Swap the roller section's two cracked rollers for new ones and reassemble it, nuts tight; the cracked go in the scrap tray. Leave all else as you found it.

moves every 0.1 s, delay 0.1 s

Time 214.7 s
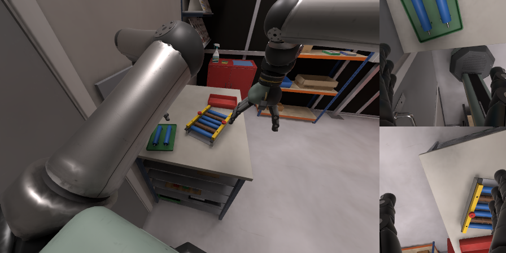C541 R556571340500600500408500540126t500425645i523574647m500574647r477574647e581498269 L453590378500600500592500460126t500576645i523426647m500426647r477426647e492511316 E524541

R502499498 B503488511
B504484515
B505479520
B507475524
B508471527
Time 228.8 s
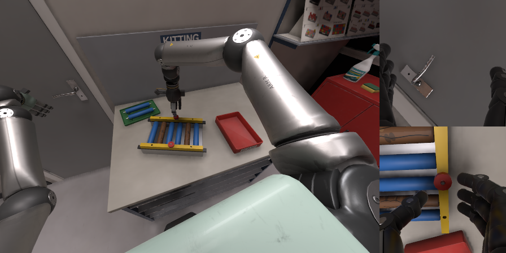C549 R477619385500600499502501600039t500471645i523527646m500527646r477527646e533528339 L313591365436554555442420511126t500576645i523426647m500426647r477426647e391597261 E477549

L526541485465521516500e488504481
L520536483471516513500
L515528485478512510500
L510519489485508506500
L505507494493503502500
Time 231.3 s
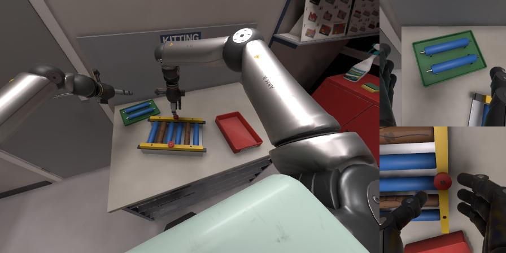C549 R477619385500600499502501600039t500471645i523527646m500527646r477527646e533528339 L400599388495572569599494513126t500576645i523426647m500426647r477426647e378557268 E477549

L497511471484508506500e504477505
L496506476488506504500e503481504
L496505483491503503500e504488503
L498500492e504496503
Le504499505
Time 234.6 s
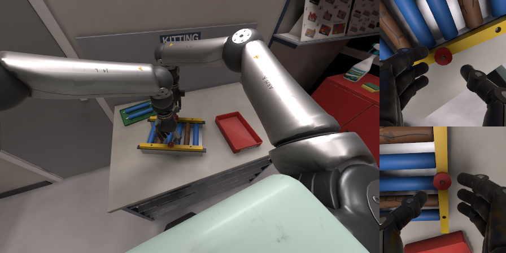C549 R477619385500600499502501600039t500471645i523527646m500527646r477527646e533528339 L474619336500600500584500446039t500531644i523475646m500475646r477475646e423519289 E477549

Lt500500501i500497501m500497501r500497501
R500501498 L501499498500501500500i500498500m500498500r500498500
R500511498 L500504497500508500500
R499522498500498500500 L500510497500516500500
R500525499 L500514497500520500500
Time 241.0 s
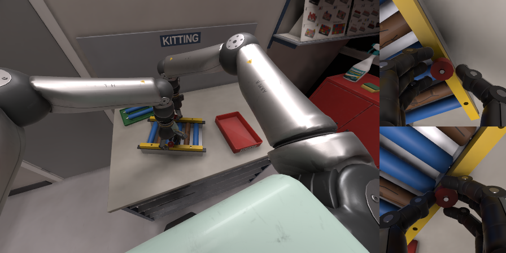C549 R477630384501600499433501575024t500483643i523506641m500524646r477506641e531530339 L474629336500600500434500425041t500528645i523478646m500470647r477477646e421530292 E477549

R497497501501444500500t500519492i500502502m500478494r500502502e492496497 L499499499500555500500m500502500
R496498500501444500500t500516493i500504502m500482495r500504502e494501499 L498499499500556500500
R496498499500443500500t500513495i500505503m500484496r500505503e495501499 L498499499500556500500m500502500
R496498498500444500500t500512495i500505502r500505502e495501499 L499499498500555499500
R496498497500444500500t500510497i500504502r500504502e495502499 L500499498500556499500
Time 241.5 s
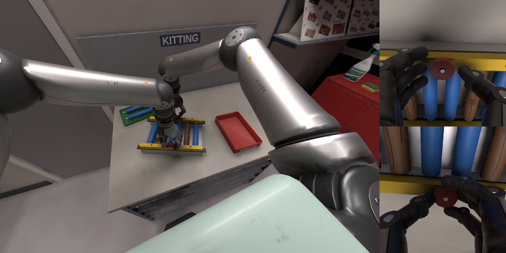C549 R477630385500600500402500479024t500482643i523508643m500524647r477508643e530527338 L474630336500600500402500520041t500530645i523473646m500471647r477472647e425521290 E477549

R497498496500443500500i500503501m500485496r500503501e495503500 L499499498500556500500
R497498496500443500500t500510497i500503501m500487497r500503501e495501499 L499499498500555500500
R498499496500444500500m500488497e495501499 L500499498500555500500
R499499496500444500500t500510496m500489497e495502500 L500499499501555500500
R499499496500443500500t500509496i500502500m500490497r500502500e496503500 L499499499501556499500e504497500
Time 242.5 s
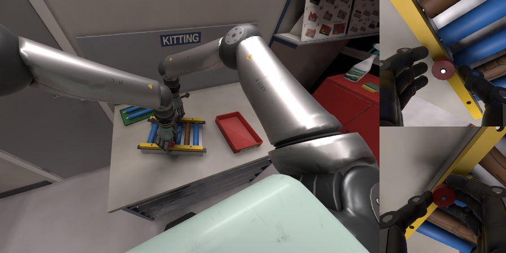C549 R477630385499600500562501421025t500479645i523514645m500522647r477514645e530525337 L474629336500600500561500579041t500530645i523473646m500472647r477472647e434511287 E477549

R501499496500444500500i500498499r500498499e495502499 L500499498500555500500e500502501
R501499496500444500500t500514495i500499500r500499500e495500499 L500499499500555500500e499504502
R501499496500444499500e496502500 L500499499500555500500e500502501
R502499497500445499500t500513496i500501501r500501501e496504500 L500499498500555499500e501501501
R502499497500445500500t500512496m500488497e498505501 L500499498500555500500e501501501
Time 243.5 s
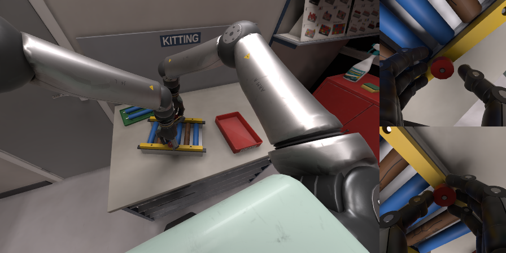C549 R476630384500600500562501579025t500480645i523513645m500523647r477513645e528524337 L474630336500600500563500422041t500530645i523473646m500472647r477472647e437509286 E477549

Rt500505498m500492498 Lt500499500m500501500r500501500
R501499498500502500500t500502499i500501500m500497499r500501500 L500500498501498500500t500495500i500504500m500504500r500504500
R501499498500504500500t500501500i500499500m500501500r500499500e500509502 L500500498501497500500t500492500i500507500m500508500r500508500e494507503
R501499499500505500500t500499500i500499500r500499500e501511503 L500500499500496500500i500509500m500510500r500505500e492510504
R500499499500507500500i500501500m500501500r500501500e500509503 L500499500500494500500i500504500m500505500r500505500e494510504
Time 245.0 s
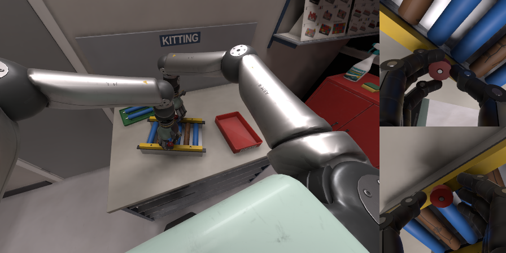C549 R477630384500600500585500447042t500469645i523527647m500529647r477527647e533537341 L474630336500600500584500554024t500518643i523493642m500476647r477494642e423526291 E477549

R499498498501556500500t500501500 L497498497500444500500t500488496i500496502m500515496e495512502
R499498498501555500500e494499499 L498499497500444500500t500489496m500513497r500497501
R500499498500556500500e495499499 L498499497500444500500t500490496i500497501m500512497r500497501
R499498498500555500500e494500499 L499499497500445501500t500491497i500497501m500511497r500497501e500506501
R500499498500555500500e494501499 L499499497500444501500t500492497i500497501r500497501e502502501
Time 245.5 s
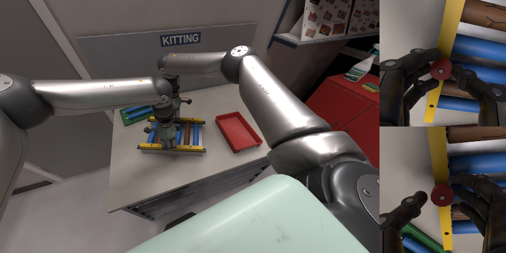C549 R477630384500600501484500401040t500470645i523528647m500528647r477528647e534538341 L474630336501600500483500599025t500520644i523488644m500478647r477489644e420533292 E477549

R501499498500556500500e495503499 L500499497500443500500e502500501
R500499498500556500500e495503499 L500499497500444500500e500499500
R500499498500555500500e494501499 L500499498500445500500t500491497e503497500
R500498498500555500500e494501499 L500499498500445500500t500490497i500501500r500501500
R500498498500555500500e495502499 L501499498500445500500t500489497m500513497e501502501
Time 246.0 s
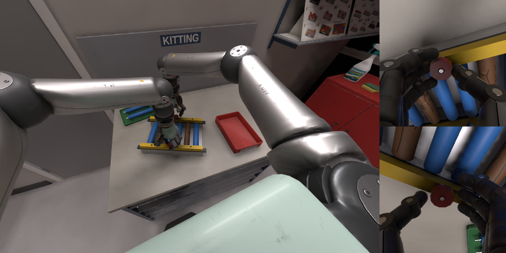C549 R477630384500600500410500457040t500470645i523528647m500528647r477528647e534537341 L474629336500600500409500542025t500520644i523486645m500477647r477486645e420532292 E477549

R500500498500556500500e495502499 L501499498500444500500e501501501
R500499498500556500500 L501499499500445500500e501500500
R500499498500555500500e496503499 L501499499500445500500t500491497m500510497e500501500
R500499499500556500500e495498499 L500499499501444500500t500493497i500499500m500509497r500499500e500501500
R500499499500557500500e495501499 L500499499501443500500t500494498r500498501e499500500
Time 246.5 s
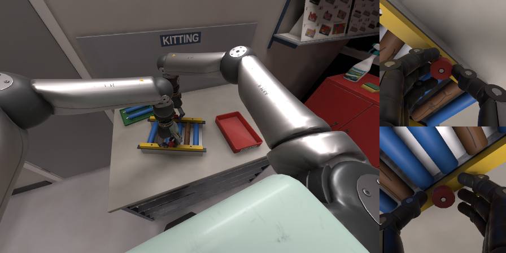C549 R477630384500600500425501566040t500470645i523528647m500528647r477528647e533538341 L474629336500600500426500433025t500520645i523487645m500478647r477487645e420532292 E477549

R500500499500558500500 L500499499500441500500t500495498i500498501m500508498e502502501
R501500499500554500500 L500499499500446500500t500494498m500509497
R501499499500534500500 L500500500500466500500t500493498i500499500
R500499498500512500500 L499500500500488500500t500492498i500501500m500510498
L499499499m500509498r500501500
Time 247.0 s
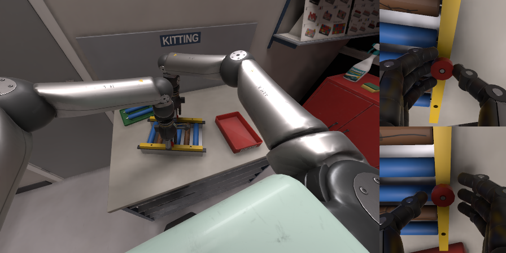C549 R477630385500600499500501600040t500470645i523528647m500528647r477528647e533541341 L474629336500600499501499400025t500521645i523485646m500479647r477486646e419535292 E477549

Lt500490497m500510498
Rt500501500i500498500m500498500r500498500 Lt500493498m500508498
R500500499501498500500t500505500i500495500m500495500r500495500 L499500499501502500500t500498499m500503499e502497500
R500499499501496500500t500508500i500492500m500491500r500492500e495496499 L499500499501503500500t500501500i500499500m500500499r500499500e503492499
R500499499500495500500t500510500i500495500m500495500r500495500e494494498 L499500499500505500500t500501500i500498500m500499500r500498500e503491499
R500498498500493500500t500505500i500495500m500495500r500495500e494495498 L499500499500508500500t500501500m500499500e504493500
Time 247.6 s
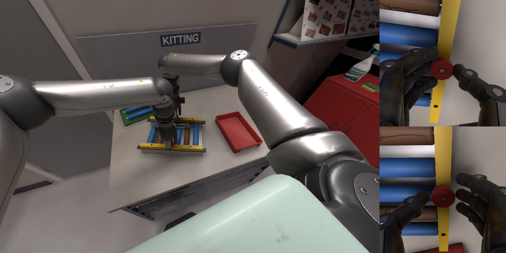C549 R477630385500600500497500600033t500473645i523524647m500524647r477524647e534540341 L474629336500600500499500400027t500522645i523486646m500478647r477487645e420533292 E477549

R500499497500485500500t500499500i500499500m500499500r500499500 L499499499500515500500t500501500i500498500m500499500r500497500
R500499498500476500500t500511496i500494498m500492497r500494498 L500499499500524500500t500503500i500496500m500497500r500496500
R500499498500462500500t500523490i500488496m500485495r500488496 L500499499500538500500t500507500i500491501m500494500r500491501
R499498498500450500500t500530485i500485494m500482493r500485494e493491497 L499499499500550500500t500509500i500489501m500494500r500489501
R499498499500446500500t500526487i500489496m500482494r500489496 L499499498500554499500t500506500m500497500
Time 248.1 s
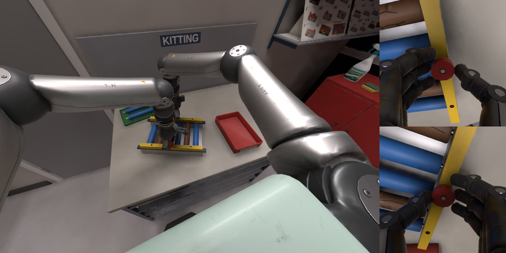C549 R477630384500600499459501591025t500480644i523516645m500522647r477516645e533537341 L474630336500600500460500408033t500526645i523482646m500475647r477482646e422529291 E477549

R498498500501444500500t500523490i500494499m500480494r500494499 L500499498500556499500t500502499i500494500
R497498500501443500500t500518492i500500501m500480494r500500501 L500499499500557500500r500497500
R497498499500443500500t500516494i500502502m500482495r500502502 L499499499500557500500e512485497
R497498499499442500500t500513495i500504502m500484496r500504502 L499499499500558500500t500499500
R497498498500442500500t500511497i500504502m500486497r500504502 L499499498500558500500
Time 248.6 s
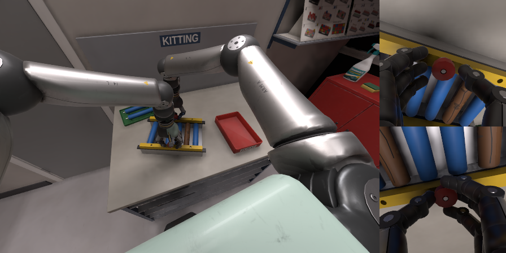C549 R477630385501600500400500508024t500482643i523507642m500524647r477507642e531530339 L474629336500600500400500491041t500530645i523472646m500472647r477472646e426521290 E477549

R497498497500442500500t500509497i500504501m500487497r500504501 L499499498500557499500e513485496
R497498496500443500500t500508497i500504501m500489497r500504501e493495497 L499498498500556499500
R498499496500444500500t500507498i500504501m500490498r500504501e496500499 L500498498501555500500
R498499496500444500500t500507497m500490497e496503500 L500499499501555500500e511493498
R498499496500444500500e496504500 L500500498500555500500e505500501
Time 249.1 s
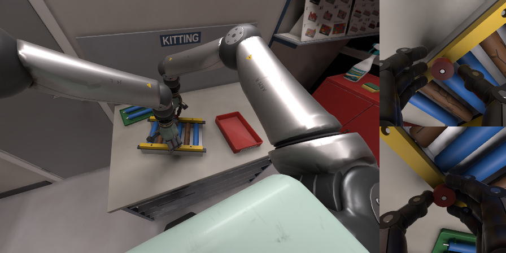C549 R477630385500600500446500416025t500480645i523512644m500522647r477512644e530525337 L474629336500600500445500584041t500530645i523472646m500472647r477472646e433511287 E477549

R499499496500444500500t500509497m500490497e497503500 L499499498500556500500e500502501
R499499497500445500500t500512496i500499500m500490497r500499500e496502500 L499499499500555500500e499503501
R500499497500444500500t500513495m500489497e496503500 L500499498500556500500e501503502
R500498497500444500500t500514495i500498499r500498499e497503500 L500499498500556500500e501501501
R500499496500444500500m500488496e496502500 L500499499500556500500e500502501
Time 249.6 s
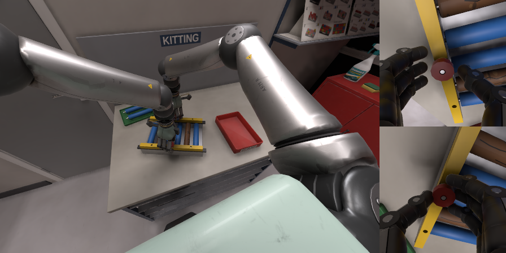C549 R477630385499600500547501412025t500479645i523513645m500522647r477513645e530525337 L474629336500600500546500589041t500530645i523472646m500472647r477472646e435511287 E477549

R501499497500444500500t500513496i500499500m500488497r500499500e495501499 L500499499500556500500e499503501
R501498497500445500500t500512496e496502499 L500499498500555499500e498502501
R501499497501445500500e497504500 L500499498500555500500e500502501
R501499497501445500500t500511496e497504501 L500499498500555500500e500502501
R502499498500445500500t500509497i500501500m500490497r500501500e496504500 L500499498500555500500e499503502
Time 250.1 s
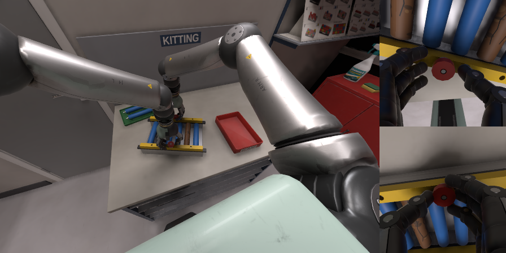C549 R477629385499600500599501488025t500480645i523512645m500522647r477512645e530525337 L474629336500600500599500513041t500530645i523472646m500472647r477472646e435511287 E477549

R501499498500443499500t500508497i500502500r500502500 L500499499500557500500
R501499498500447499500t500507498i500502501m500491498 L500499499500553500500
R501499498500468500500m500490497r500502501 L500499498500532500500
Rt500508497m500489497r500501500
R501499499500499500500
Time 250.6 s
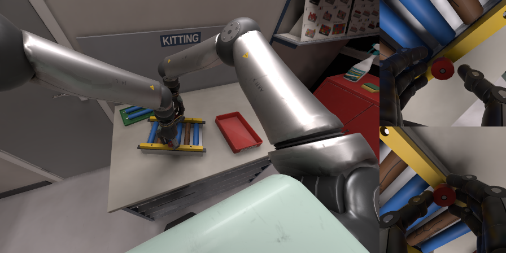C549 R477629384500600500563500578025t500480645i523514645m500523648r477514645e527522336 L474629336500600500564500423041t500530645i523472646m500472647r477472646e438509286 E477549

Ri500499500m500488497r500499500
Rt500506498m500492498 Lt500498500i500502500m500504499r500502500
R501499499500502500500t500502500i500500499m500498500r500500501e501508503 L500499499501498500500t500495500i500505500m500506499r500505500e495505502
R501499499500504500500t500499500i500501500m500501500r500501500e502509504 L500499499500497500500t500491500i500509500r500509500e492507503
R500499498500505500500i500502500m500501500r500502500e501508503 L499499499500495500500t500495500i500505500m500505500r500505500e492508503
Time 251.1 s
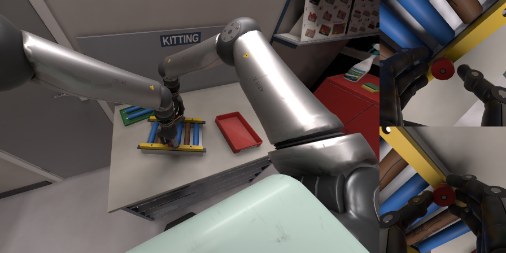C549 R477629385500600499562500578026t500479645i523513645m500522648r477514645e528523336 L474629336500600500564500423037t500528645i523473646m500474647r477474646e437509286 E477549

R500499498500508500500m500501500e501509503 L499499499500492500500t500495500i500505500m500505500r500505500e491509503
R500499499500516500500t500499500i500503501m500501500r500502500e502514505 L499500499500484500500t500501500i500504500r500504500e487514505
R499499499500526500500t500497500i500504501m500504500r500504500e504519506 L500500499500474500500t500498500i500501500m500500499r500501500
R499500499500541500500t500493500i500510501m500506500r500509501 L499500499500459500500t500485495i500506498m500507498r500506498
R500500499500552500500t500491500i500511501m500506499r500511501 L500499499500448500500t500473488i500511495m500513495r500511495
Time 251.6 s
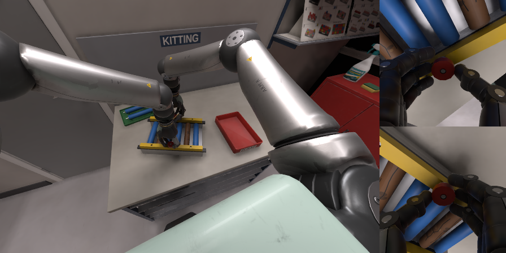C549 R477629385499600499581501559030t500477645i523516646m500525648r477516645e531529339 L474629336500600500582500442028t500524645i523481646m500479647r477481646e431514288 E477549

R500499498500556500500t500493500i500509500m500503499 L499499499500444500500t500469485i500514495m500516495r500514495
R500499498500556499500t500497500m500500499 L498499499500444501500t500475488i500509497r500509497
R499499498500557499500 L496498499500443501500t500478490m500520494
R498499498500558500500t500501500r500502500 L496498498501442500500t500482492i500500501m500518495r500500501
R499499498500556500500i500501500m500499500e499508501 L496498498501443500500t500485494i500497502m500515496r500497502
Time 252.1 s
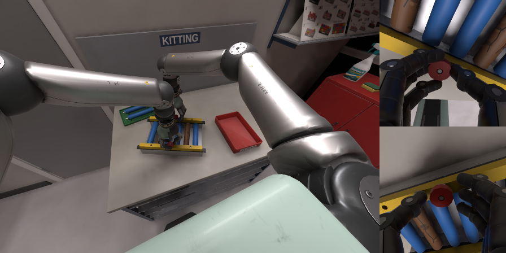C549 R476630384500600500591500460042t500469645i523527646m500529647r477527646e533536340 L474629336500600499591500541024t500518644i523493642m500476647r477494642e424523290 E477549

R500499498500556499500 L497498497500444500500t500488496i500496502m500513497r500495502e495512502
R500498498500555499500e495502499 L498498496500444500500t500490497i500495502m500512498r500495502
R500499497500555500500e495499499 L498499496500444500500t500492497i500495501m500510497r500495501
R500498497501556500500e496497499 L498499497500444500500t500492497i500496501r500496501
R500498498500556500500e496501499 L499499497500445500500t500494497i500497501m500510497r500497501e499505501
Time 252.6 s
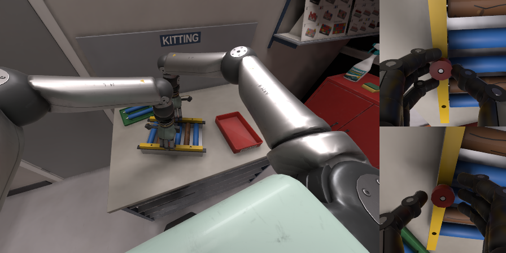C549 R477630384500600500509500400041t500470645i523528646m500528647r477528646e534538341 L474629336500600500507500600025t500520645i523489644m500477647r477489644e420531291 E477549

R500498498500556500500e495502499 L500499497500445500500t500493498e502501501
R500499498500555500500e494501499 L500499497500445500500t500490496i500501500m500511497r500501500e502501501
R500499499500555500500e494502499 L500499497500445500500t500487496m500512497e502501501
R500499499500555500500e495502499 L500499498500445500500t500487495r500502499e501499500
R500499498500555500500e495501499 L500499498500445500500i500502499r500502499e502502501
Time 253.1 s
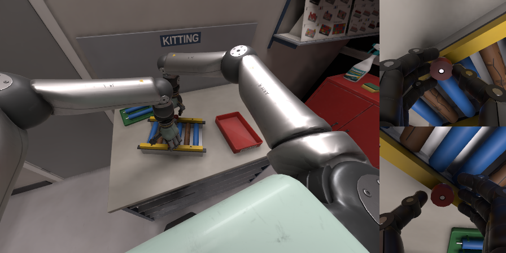C549 R477629385500600500417500444041t500470645i523528646m500528647r477528646e534537341 L474629336500600500417500555026t500520645i523487645m500477647r477487645e420532292 E477549

R500498498500555500500 L501499498500445500500t500488496r500501500e501500500
R501499498500556500500e496503500 L501499498500443500500t500490497i500501500e500502500
R501500498500555500500e495500499 L501499499500444500500i500499501e500500500
R500499498500555500500e495501499 L500499499500445500500t500491497r500499501e499501500
R500499498500555500500e495502499 L500499499501445500500m500510497e501502501
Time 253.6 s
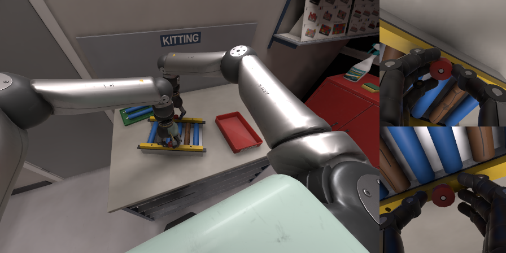C549 R477629385500600500406500535041t500470645i523528646m500528647r477528646e533537341 L474629336500600500407500463025t500520645i523488644m500477647r477488645e420532292 E477549

R500499498500556500500 L500499500501444500500t500492498i500499501m500509498r500498501e500500500
R500499498500557500500 L500499500500443500500t500493498i500498500e502502501
R500500499500551500500 L500499500500449500500
R500500499500528500500 L499499500500472500500t500494498m500508498r500499500
L499499500500491500500m500509498r500499500
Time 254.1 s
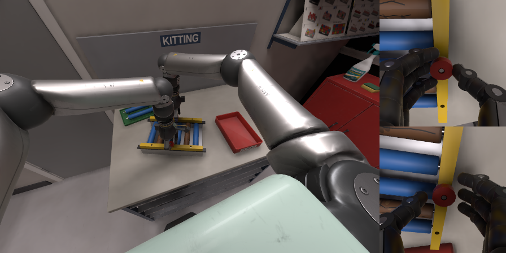C549 R477629385500600499492501600041t500470645i523528646m500528647r477528646e534541342 L474629336500600500494500400026t500521645i523486645m500477647r477486646e420533292 E477549

hold
Lt500492497
Rt500503500i500498500m500497500r500498500 Lt500494498m500506498
R500499499500498500500t500507500i500495500m500494500r500495500e493495498 L499500500501502500500t500499500m500501500
R500499499500496500500t500506500i500491500r500491500e494494498 L499499500501504500500t500501500m500499500e501497500
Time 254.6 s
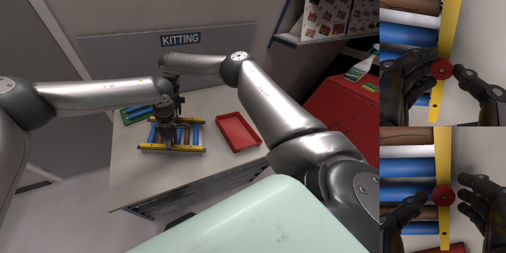C549 R477629385500600499499501600038t500471645i523527646m500527647r477527646e534541342 L474629336500600500501500400026t500522645i523486645m500478647r477485646e420534292 E477549

R499498499501495500500t500506500i500496501m500495500r500494501e496497499 L498499499500505500500i500499500r500499500
R500499499501492500500t500506500i500496500m500495500r500496500 L499500499500509500500t500501500i500498500m500498500r500498500
R501500499500484500500t500503500i500499500m500498500r500499500e494494498 L500500499500517500500
R500499498500473500500t500511496i500494498m500494498r500495498 L499499499500527500500t500504500i500496500m500496500r500496500
R500498498500457500500t500521490i500489496m500489496r500490496 L499499498500542500500t500507500i500490501m500493500r500490501
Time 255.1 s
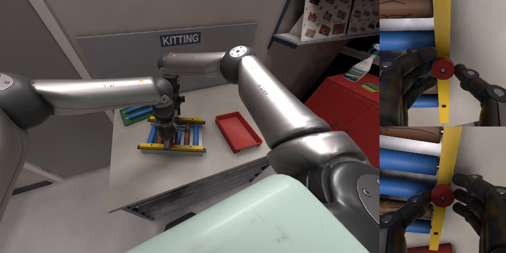C549 R477630385500600499478501598027t500477646i523521647m500522647r477520647e533538341 L474629336500600500480500402031t500524646i523484645m500476647r477484646e420532292 E477549

R500498499500446500500t500526487i500487495m500485494r500487495 L500499499500553500500t500508499i500490501m500495500r500489501e507485498
R499497499500445500500t500522490i500491497m500485495r500491497 L500499499500556500500t500504499i500491501m500498499
R499497500501445500500t500521491i500495499m500483495r500495499 L500499499500556500500
R498497500501442500500t500519492 L500499499500557500500e510484497
R497497499500442500500t500517493i500500501r500500501 L500499498500557499500
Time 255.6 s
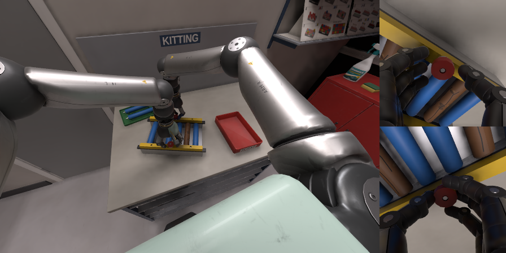C549 R477630384501600500406500534024t500482643i523508642m500524647r477508642e532532340 L474629336500600500406500465041t500530645i523473646m500472647r477473647e423525291 E477549

R497497498500442500500t500515494i500501501m500483495r500501501 L499499498500558499500r500499500
R497498498500442500500t500513495i500503501m500486496r500503501 L499499498500558500500e513484497
R497498497500442500500t500511496i500503501m500487497r500503501e492495497 L499499498500557500500
R497498496500443500500t500509497i500504501r500504501 L499499498500556500500
R498498497500444500500r500503501e494500498 L499499498500556500500e515487496
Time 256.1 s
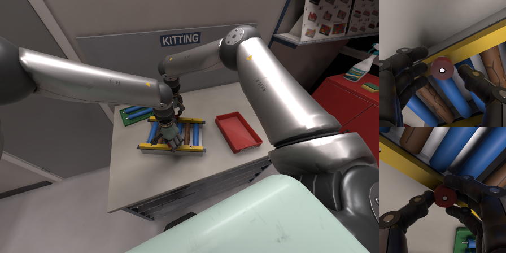C549 R477630385500600500427500432024t500481644i523510644m500523647r477510643e530526338 L474629336500600499426500567041t500530645i523473646m500472646r477472647e429516288 E477549

R498498496500445500500t500509497m500488497e496503500 L499498499501555499500
R499498496500444500500i500502501m500489497r500502501e497504501 L499499499501556499500e505496499
R499498496500444500500e496503500 L500499498500555500500e500503502
R499499497500443500500e497504500 L500499498500556500500e500504502
R500499496500445500500m500490497e497504500 L500499498500555500500e500503501
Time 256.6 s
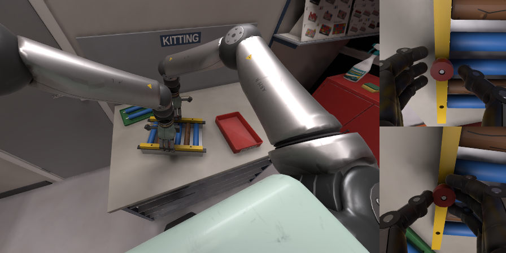C549 R477629385500600500524500403025t500480645i523513645m500522647r477513645e530525337 L474629336500600500522500597041t500530645i523473646m500472646r477472647e434511287 E477549

R500499496500445500500e496503500 L500499498500555500500e502500500
R500499497500444500500t500510497e496502500 L500499498500556500500e502500500
R501499497500444500500e496502500 L500499498501556500500e499502501
R501498497501444500500e496502500 L499499498501556500500e497504502
R501499498501445500500e496502500 L499499499500555500500e501501501
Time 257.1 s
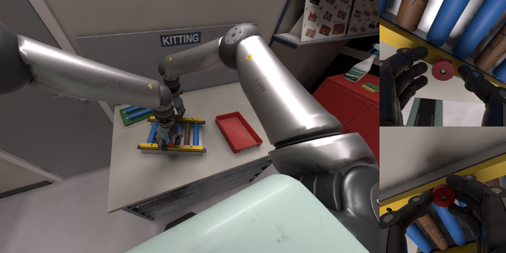C549 R477629385499600500596501473025t500479645i523513645m500522647r477513645e530525337 L474629336500600500596500528041t500530645i523473646m500472646r477472647e435510287 E477549

R501499498500444500500e496503500 L500499499500556500500e502501500
R501498498500445500500t500509497i500501500m500491497r500501500e495504500 L500498499500555500500e500502501
R501499499500445500500 L500499499500555500500
R501499499501454500500t500508497 L500499499500546500500
R501498499501475500500t500509496 L500499498500525500500
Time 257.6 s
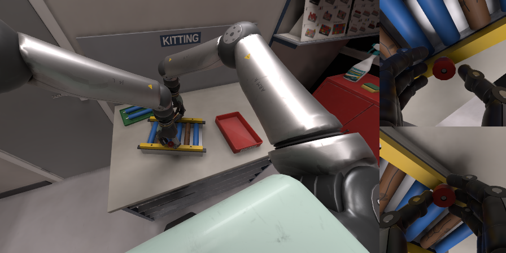C549 R477630384499600499578501563025t500479645i523514645m500522647r477514645e529524337 L474629336500600500579500438041t500530645i523472646m500472646r477472647e436510286 E477549

Rt500510496i500499500m500490497r500499500 L500499499500508500500
R501499500500499500500t500511496
Rt500513496i500498500m500489497r500498500
Rt500513495i500498499
R501498499500502500500t500508497i500499499m500493498 L500499498500499500500t500498500i500502500m500502500r500503500
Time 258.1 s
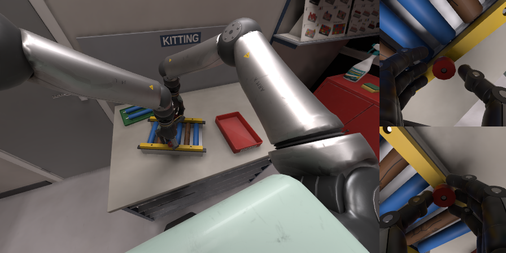C549 R477629385499600499561501579025t500480645i523513645m500522647r477513645e528523336 L474629336500600500563500422041t500530645i523472646m500472646r477472647e438508286 E477549

R501498499500503500500t500501500i500501500m500499500r500501500e499507502 L500499498500498500500t500494500i500506500m500506500r500506500e494506503
R501499499500505500500t500499500m500501500e500509503 L500500498500496500500t500491500i500509500m500509500r500510500e491509504
R501499499501506499500t500499500i500503501r500502500e499508502 L500500499500494500500t500493500i500504500m500505500r500505500e491508503
R500499499501510499500t500499500m500501500r500502500 L500499499500490500500i500504500m500505500r500505500e491510504
R500499499500518500500i500503500r500503500e502516505 L499499498500483500500i500501500m500501500r500502500e487514505
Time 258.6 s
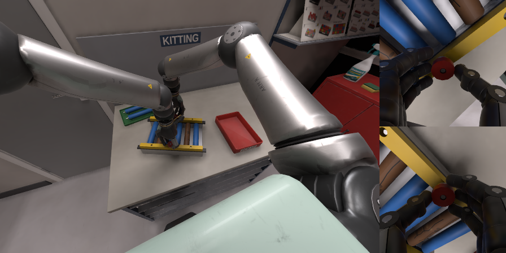C549 R477629384500600500567500574028t500477645i523514645m500523647r477514645e529524337 L474629336500600500568500427028t500524645i523479646m500478647r477480647e435510287 E477549

R500499499500529500500t500496499i500505500m500504499r500505500e506522507 L499499499500472500500t500484494i500508497m500509497r500508497
R500500499500544500500t500492500i500511501m500507500r500511501 L500500499500457500500t500473487i500514495m500516494r500514494
R500499499500553500500t500491499i500511501m500505499r500511501 L500499499500446500500t500470485i500514495m500517494r500514494
R500499498500555500500i500509501m500502500r500509501 L498499500501443501500t500473487i500510497m500519494r500510497
R499499497500556500500t500498500i500505501r500505501 L497498500500444501500t500478490i500504499m500521493r500504500
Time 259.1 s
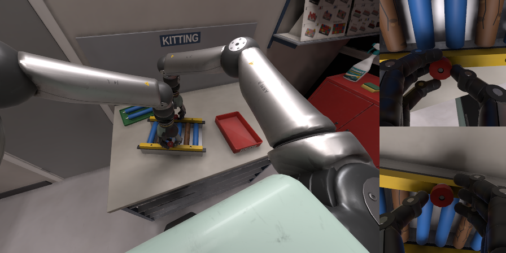C549 R477629385499600500600501509041t500470645i523524646m500529646r477524646e532532340 L475629336500600500600499493024t500518643i523491642m500476647r477493641e427517289 E477549

R498499497500557500500t500501500 L496498499500443500500t500481492i500501501m500521494r500500502
R499499498500558500500 L496499499500441500500t500484493i500498501m500516495r500497501
R499499498500556500500e496505500 L496499498500443500500t500486495i500497502m500514497r500496502e493514503
R500500498500556500500e494501499 L497499497500444500500t500489496i500496502m500512497r500495502e494511502
R499498497500556500500e494500499 L497499497500443501500t500490497i500496502m500514497r500496502
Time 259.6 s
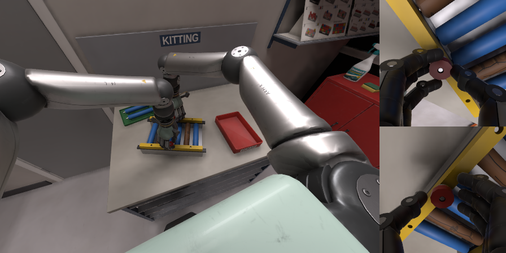C549 R477629384499600500554501416041t500470645i523527646m500528646r477527646e534538341 L474629336500600500553500585025t500519644i523491643m500476647r477493643e422526291 E477549

R500499497500555500500e494501499 L497499496500444501500t500491497r500496501
R500498498500556500500e494501499 L498499497500444500500t500492498i500497501m500511497e495513502
R500499498500556500500e494501499 L498500497500444500500t500493498m500508498r500497501e497506501
R499499498500556500500e494502499 L499500497500444500500t500493498i500497501m500509498e500503501
R500498498500555500500e494503499 L499500497500445500500i500498500m500509497e502500501
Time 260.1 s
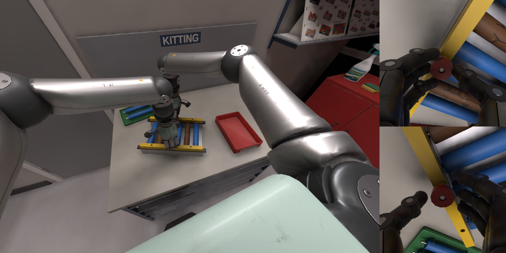C549 R477629384500600500453500412041t500470645i523527646m500528646r477528646e534537341 L474629336500600500452500588026t500521645i523487645m500477647r477488645e420532292 E477549

R500498498500556500500e495503499 L499499497500444500500t500494498r500499500e502501501
R500499498500556500500e495503499 L500499497500444500500r500499500e502500501
R500499498500555500500e494502499 L500499497500445500500t500493497e501502501
R499499498500555500500e494501499 L500499497500445500500t500491497i500501500m500510497r500501500e503500501
R499499498500556500500e495502499 L500499498500444500500t500490497m500511497e502502501
